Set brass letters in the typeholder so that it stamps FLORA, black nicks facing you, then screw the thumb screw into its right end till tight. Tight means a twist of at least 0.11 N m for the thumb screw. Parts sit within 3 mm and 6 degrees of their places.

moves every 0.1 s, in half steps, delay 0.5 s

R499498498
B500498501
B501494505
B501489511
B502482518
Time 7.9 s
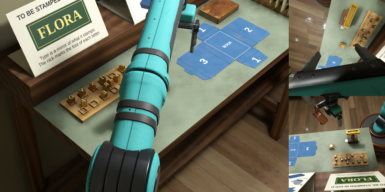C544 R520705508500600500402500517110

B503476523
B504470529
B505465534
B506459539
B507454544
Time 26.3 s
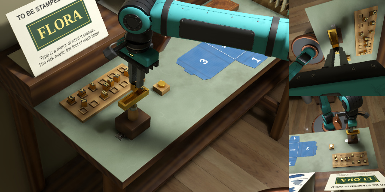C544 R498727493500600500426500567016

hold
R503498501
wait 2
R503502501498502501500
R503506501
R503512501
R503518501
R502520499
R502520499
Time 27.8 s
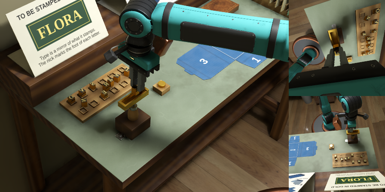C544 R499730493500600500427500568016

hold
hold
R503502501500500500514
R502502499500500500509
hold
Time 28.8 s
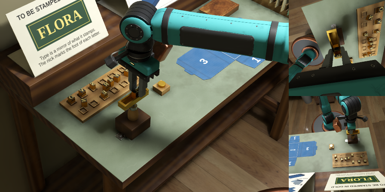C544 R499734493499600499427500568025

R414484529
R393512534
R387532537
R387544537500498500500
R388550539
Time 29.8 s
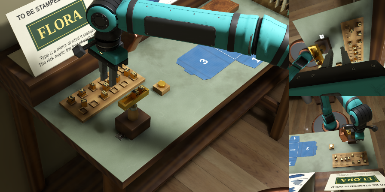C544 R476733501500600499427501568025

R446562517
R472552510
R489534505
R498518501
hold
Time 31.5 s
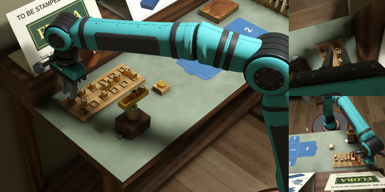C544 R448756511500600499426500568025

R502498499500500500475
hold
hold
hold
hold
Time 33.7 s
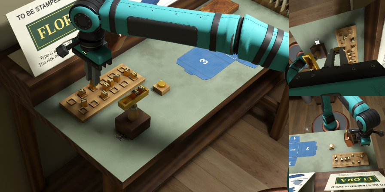C544 R467733501499600501426499568016

R531500486
hold
hold
hold
R504500498498500501500
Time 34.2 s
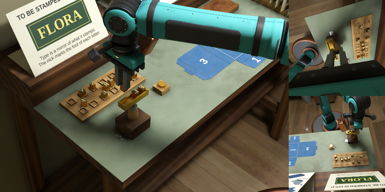C544 R490726490499600501426499568016

R505504496
R503510497
R503516497498500501500
R502520499
R502520499
R503518501
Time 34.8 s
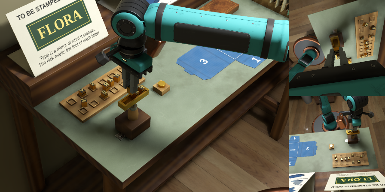C544 R494727488500600500426500568016

R503518503
R506514504
R510508507
R510500509
R513498510
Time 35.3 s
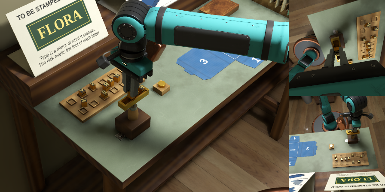C544 R494730488499600499426500568016

R510500509
R510502509
hold
hold
hold
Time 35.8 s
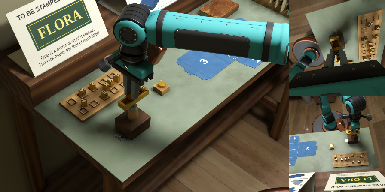C544 R495733489499600499426500568016

hold
R504500500500500500514
R504500500500500500509
hold
R502496499
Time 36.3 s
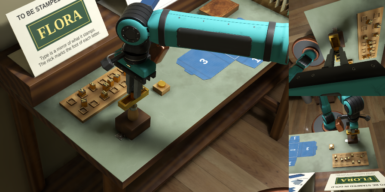C544 R496734490499600499426500568016

R500484500
R501462502
R489454520
R470462550
R450490579
R439520595
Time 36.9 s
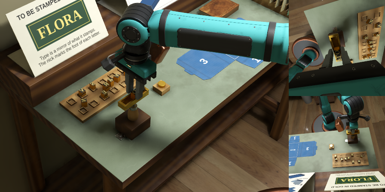C544 R497734490499600499426500568025

R439544599502500499500
R441558598
R442566596
R443570593
R449574584
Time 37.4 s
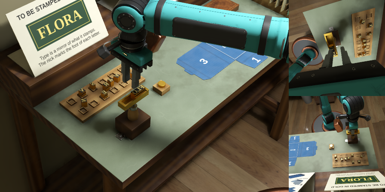C544 R492728497499600499426500568025

R458576569
R473570547
R485556526
R493538510502498499500
R499518503
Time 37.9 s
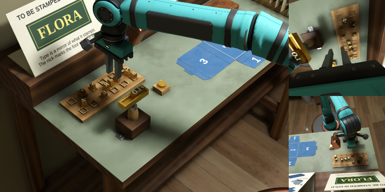C544 R480739517500600499426501568025

hold
hold
hold
R501510497
R498520496501502502500
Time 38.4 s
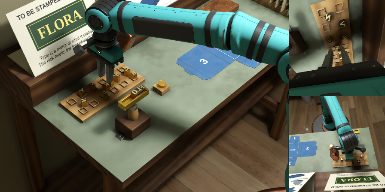C544 R473753527500600499426500567025

R498530496
R499528498
R502524499
R502516499
R502510499
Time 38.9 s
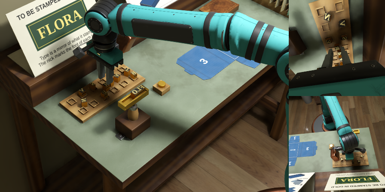C544 R473755527500600500426500567025

hold
hold
hold
R502498499500500500475
hold
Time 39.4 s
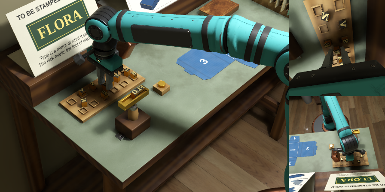C544 R473760527500600500426500568025

hold
hold
hold
hold
R502474499
R502450499
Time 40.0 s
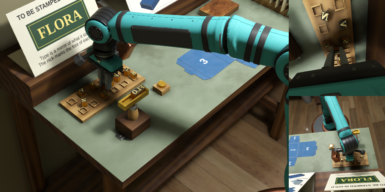C544 R473761527500600500426500568016

R506414493
R510394483
R523386457
R536392434
R547406409
R555418397
R559432386
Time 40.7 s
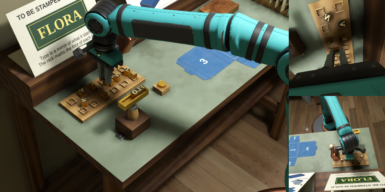C544 R473753526500600500426500568016

R561442386498502501500
R560460388
R555474397
R542490418
R531498441
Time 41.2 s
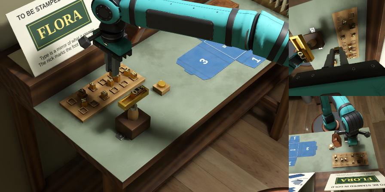C544 R481733511500600501426499568016

R518502466
hold
hold
hold
hold
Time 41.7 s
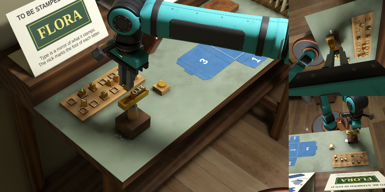C544 R492726490499600500427499568016

R504500500500498500500
R504504500
R504512500
R503518501
R502520499
R502520499498500501500
R503518501
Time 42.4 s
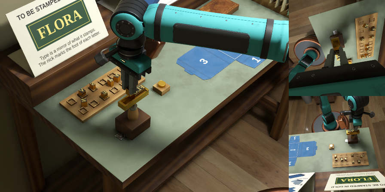C544 R493727487499600500427500568016

R503516503
R503514503
R504510500
R504504500
hold
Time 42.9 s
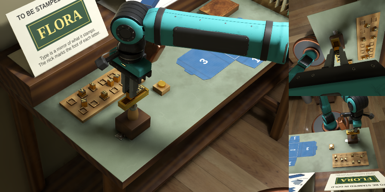C544 R493730487499600500426500568016

hold
R503498501500500500514
R502498499500500500509
hold
hold
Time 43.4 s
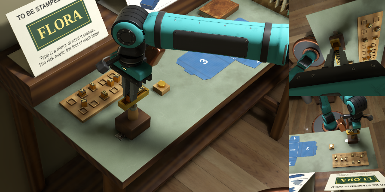C544 R494734488499600499426500568016

R503494501
R502472504
R499452513500498500500
R489454549500494500500
R481478590502488499500
